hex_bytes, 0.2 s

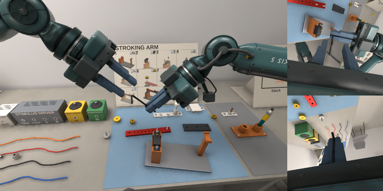R 19 247 272, -70 71 -9, 11 -1 -99, 3. L -44 177 270, 69 72 7, 71 -70 7, 35. Base. Head -6 37. Camera 1301, 0 60 80, 100 0 0

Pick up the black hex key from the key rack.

800800800800800800FFF7D87C98E480080B7F7AF5800800800800800
